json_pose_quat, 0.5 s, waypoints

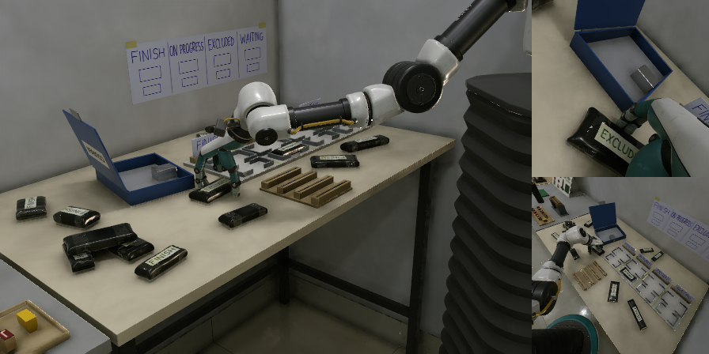R 642 -220 20, 0 0 -100, 80 -60 0, 77, tips 15 0 125, 23 92 125, 6 91 126, -10 40 66, -21 39 60. Base. Camera 589 896 476, -4 -93 -37, -100 6 -3
{"arm": {"position": [0.642, -0.220, 0.020], "rotation": [0.002, -0.895, -0.447, 0.001], "gripper": 0.077, "thumb": [0.015, 0.000, 0.125], "index": [0.023, 0.092, 0.125], "middle": [0.006, 0.091, 0.126], "ring": [-0.010, 0.040, 0.066], "little": [-0.021, 0.039, 0.060]}, "base": [0.000, 0.000, 0.000]}

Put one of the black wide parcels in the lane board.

{"arm": {"gripper": 0.060, "thumb": [0.015, 0.008, 0.125], "index": [0.023, 0.083, 0.125], "middle": [0.006, 0.082, 0.126], "ring": [-0.010, 0.041, 0.066]}}
